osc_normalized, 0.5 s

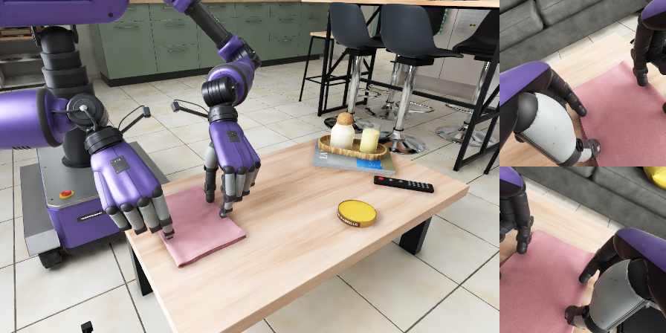R 738 82 36, -1 24 -97, 100 -1 -1, 35, tips 27 39 217, 27 124 219, 11 76 130, -17 71 116, -37 68 105. L 737 253 36, -2 -24 -97, -100 1 1, 35, tips 26 -40 218, 27 -125 219, 11 -76 130, -17 -71 116, -37 -68 104. Camera 1441 -99 584, -73 49 -48, 55 83 0

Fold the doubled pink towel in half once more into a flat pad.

[0.001, -0.003, -0.067, 0.000, 0.000, 0.000, 0.59, 0.001, 0.007, -0.002, -0.004, 0.009, 0.005, 0.000, 0.000, 0.000, 0.000, 0.000, 0.000, 0.000, 0.000, 0.000, -0.006, -0.003, -0.065, 0.000, 0.000, 0.000, 0.59, 0.000, 0.000, 0.000, 0.000, 0.000, 0.000, 0.000, 0.000, 0.000, 0.000, 0.000, 0.000, 0.000, 0.000, 0.000]
